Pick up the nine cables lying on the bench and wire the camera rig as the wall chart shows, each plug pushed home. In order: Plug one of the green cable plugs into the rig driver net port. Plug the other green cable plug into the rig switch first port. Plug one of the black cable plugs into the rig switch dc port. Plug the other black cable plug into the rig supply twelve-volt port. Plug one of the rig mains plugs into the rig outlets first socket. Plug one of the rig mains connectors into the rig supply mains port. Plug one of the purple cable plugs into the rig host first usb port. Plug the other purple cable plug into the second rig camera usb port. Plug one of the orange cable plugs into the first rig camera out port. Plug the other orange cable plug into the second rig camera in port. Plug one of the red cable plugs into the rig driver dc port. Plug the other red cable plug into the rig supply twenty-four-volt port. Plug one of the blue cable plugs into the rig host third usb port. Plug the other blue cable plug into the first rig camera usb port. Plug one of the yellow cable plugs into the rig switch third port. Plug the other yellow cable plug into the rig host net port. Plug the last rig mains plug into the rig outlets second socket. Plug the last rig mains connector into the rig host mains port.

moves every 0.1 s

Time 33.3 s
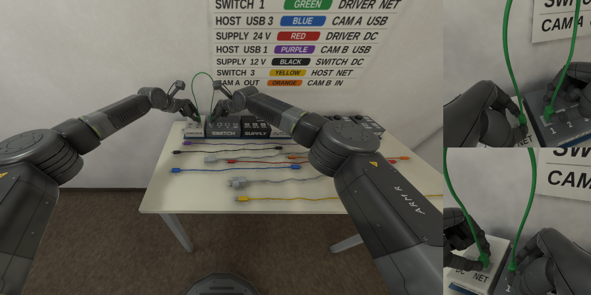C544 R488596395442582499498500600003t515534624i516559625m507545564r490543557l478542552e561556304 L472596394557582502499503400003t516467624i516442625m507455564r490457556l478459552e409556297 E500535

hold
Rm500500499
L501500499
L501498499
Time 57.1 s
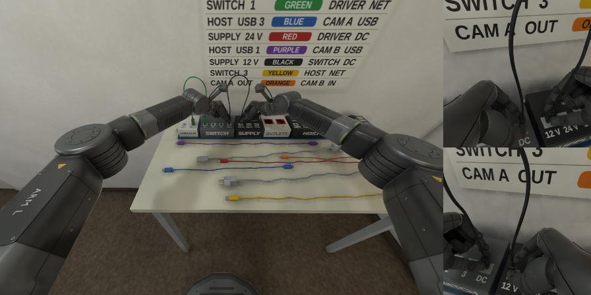C544 R523596395440580506504496600000t516536624i516559626m507544566r490542558l479541553e588559297 L507597395559581507505505400001t515465624i516443626m507455565r490458558l479459553e431558304 E500535

Lt501492498i501508497
Rt500507498i501492497 Lt501491498i501509497m500500499r500499499l500500499
Rt500508498i501490497m500501499 Lt501490497i502511497r500499498
Rt500510497i501489496m500501498r500501499l500500499 Lt501488496i502512496m500500498l500499498
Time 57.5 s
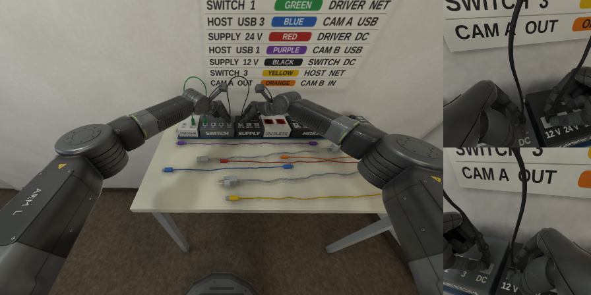C544 R523596395440580506504496600000t516536624i516559626m507544565r490542558l479541553e588559297 L507597396559581507505505400001t516465624i516443626m507455565r490457557l478459552e431558304 E500535

Rt501511496i502488496r500501498 Lt500487496i502513495
Rt501513496i502487496m500500498 Lm499500499
Lt500488496
Rl500501499 Lm500500499
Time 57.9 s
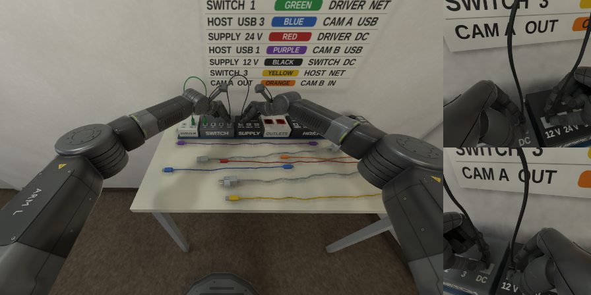C544 R523596395440580506504496600000t516537624i516559626m507545563r490543556l478541551e588559297 L507597396559581507505505400000t515464624i516443626m506455564r490457556l478458551e431558304 E500535

Ri502486495
hold
R499501498t501519493i503480492l501500500 L500502498t501481493i503519492
R499503498t502525490i505475489 L500503498t502476490i505524489
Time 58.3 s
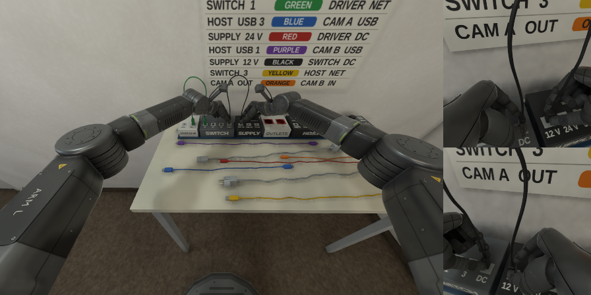C544 R523596395440580506504496600000t515537624i516558626m507545563r490543556l478542551e588559297 L507597395559581507505505400000t516464624i516443625m507455563r490457556l478458551e431558304 E500535

R499505498t502525489 L499505498500500500500
R500508498499500500500i505475488 L499507499500500499500t502476490i505525489
R500510499 L499509499
R500512499 L499511499
